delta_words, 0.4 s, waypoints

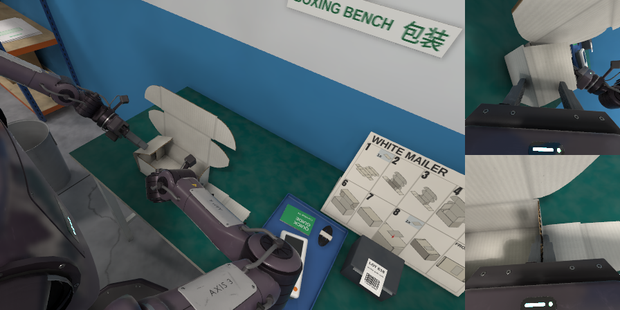R -51 689 486, 40 72 57, 81 0 -58, 2. L -244 634 593, 79 55 -28, 30 -74 -60, 62. Base. Camera 732, 7 74 67, 100 -9 0

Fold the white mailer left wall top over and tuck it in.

R down 1 tipaway 0 close 1 L right 19 near 12 tipaway 9 ccw 7 tipleft 12 close 1
